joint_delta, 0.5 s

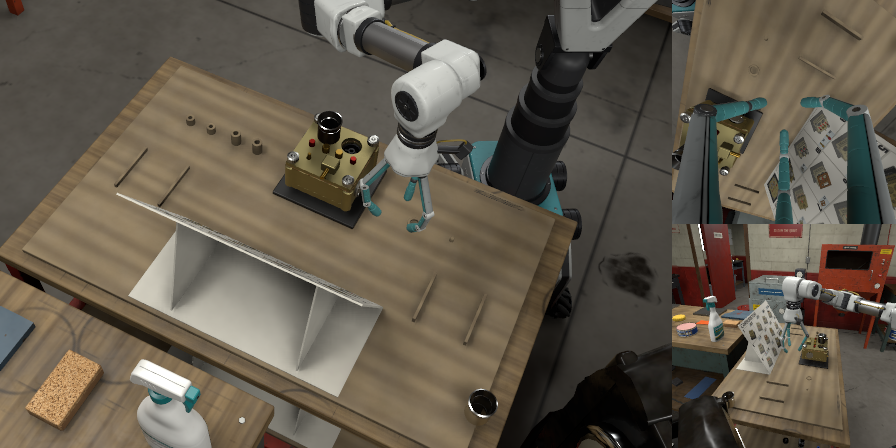R joints 78 77 -54 113 94 -109 68, 492 -465 172, -1 1 -100, 84 -54 -1, 59, tips 0 -36 199, 31 18 199, -31 18 200. Torso joints 279. Base. Camera 1239 -702 1250, -55 10 -83, 7 100 7

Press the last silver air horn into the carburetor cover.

R567294403301402513477501t500500500i500500500m500500500 B500500500
